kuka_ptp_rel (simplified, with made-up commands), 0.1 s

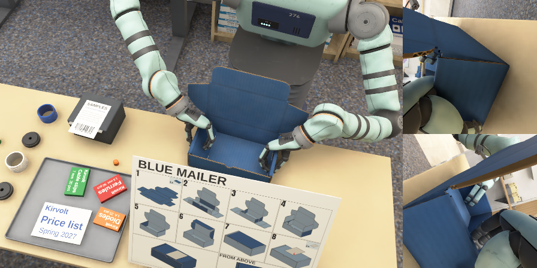R joints 125 68 -121 105 -6 19 65, 585 -102 826, 37 22 -90, -3 97 22, 28, tips 10 11 104, 17 50 105, 4 52 105. L joints 53 39 -20 115 81 -89 -15, 574 102 796, 52 3 -86, -9 100 -2, 4, tips 10 -34 103, 17 -50 103, 4 -51 103. Torso joints 102. Base. Camera 1100 69 1717, -52 -17 -84, -34 94 2

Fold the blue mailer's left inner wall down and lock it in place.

R: PTP_REL {A1 0.58, A2 -0.21, A3 -0.81, A4 0.10, A5 -0.21, A6 -0.39, A7 0.35}
R: GRIP(15.5)
R: SET_thumb({thumb_x -0.5, thumb_y 7.9, thumb_z -0.7})
R: SET_index({index_x 0.0, index_y -7.0, index_z -2.0})
R: SET_middle({middle_x 0.0, middle_y -2.6, middle_z -0.9})
L: GRIP(0.0)
